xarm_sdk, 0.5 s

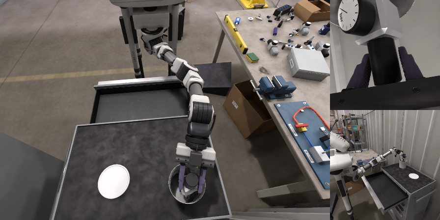R 1071 76 305, 80 -21 -56, 26 96 1, 46. Camera 1127 2 819, -55 4 -83, 9 100 -2
arm.set_servo_cartesian([1071.1, 75.6, 305.3, 179.4, 55.8, 164.3])
arm.set_gripper_position(353)

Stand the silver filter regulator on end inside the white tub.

arm.set_servo_cartesian([1071.1, 75.5, 318.5, 179.4, 55.8, 164.3])
arm.set_gripper_position(230)
